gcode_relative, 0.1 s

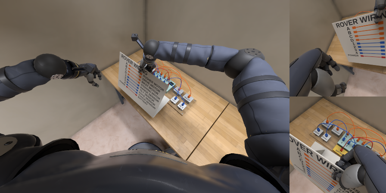R 573 70 1085, -10 50 -86, 83 -44 -35, 0, tips 15 41 124, 20 54 125, 2 51 125, -13 48 121, -28 50 109. L 431 272 1134, 0 -9 -100, -100 0 0, 18, tips 15 -24 124, 15 -70 126, 6 -44 74, -10 -40 66, -21 -39 59. Base. Camera 118 6 1542, 51 4 -86, 8 -100 0

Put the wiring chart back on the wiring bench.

T1 G91 G1 X12.0 Y11.2 Z-7.0 A0.1 B0.2 C-0.5 S0.3
T2 G91 G1 X0.0 Y0.0 Z0.0 A0.0 B0.0 C0.0 S17.9
